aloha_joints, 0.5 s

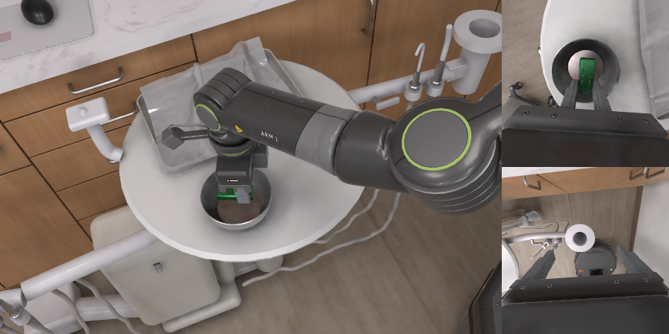R joints 60 -22 55 -5 -112 29, 594 75 234, 0 0 -100, 0 -100 0, 110. L joints 1 62 57 65 -76 36, 343 700 61, 0 0 -100, 91 -41 0, 25. Torso joints 808. Camera -106 781 746, 57 -12 -81, -34 -93 -10
[0.022, 1.078, 0.988, 1.141, -1.323, 0.631, 0.23, 1.046, -0.381, 0.958, -0.093, -1.955, 0.504, 1.00, 0.808]

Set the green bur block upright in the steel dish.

[0.088, 0.996, 0.840, 1.069, -1.265, 0.534, 0.14, 1.048, -0.381, 0.956, -0.093, -1.954, 0.504, 1.00, 0.808]
